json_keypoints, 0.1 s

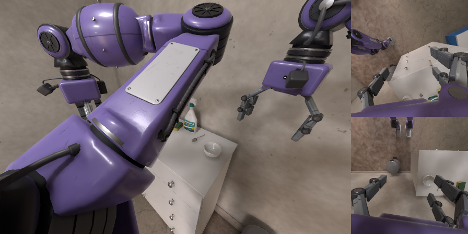R 485 54 365, 2 6 -100, 20 98 6, 116. L 170 492 318, 0 0 -100, 22 97 0, 113. Camera 101 61 547, 65 58 -48, 67 -74 0
{"right": {"points": [483.4, 46.8, 484.8, 472.1, -12.3, 360.7, 498.7, 120.7, 369.3]}, "left": {"points": [170.6, 492.2, 438.3, 185.2, 556.4, 318.1, 155.4, 427.2, 318.5]}}

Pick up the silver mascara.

{"right": {"points": [479.3, 55.2, 467.4, 455.1, 17.9, 338.6, 514.9, 130.2, 359.4]}, "left": {"points": [206.0, 505.1, 415.3, 236.8, 554.8, 295.1, 174.5, 455.0, 295.5]}}
